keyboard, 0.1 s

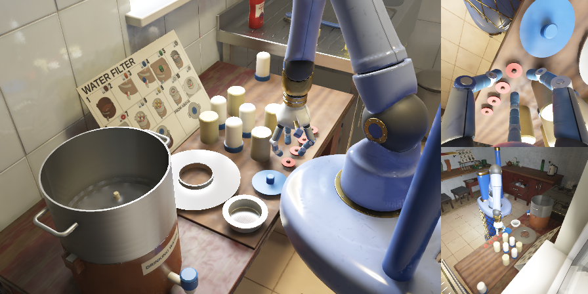R 182 731 921, 0 100 0, -87 0 50, 49, tips 0 -33 147, 28 16 147, -28 16 147. Base. Camera 805, -1 62 79, 100 1 0

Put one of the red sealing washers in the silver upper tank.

> f1
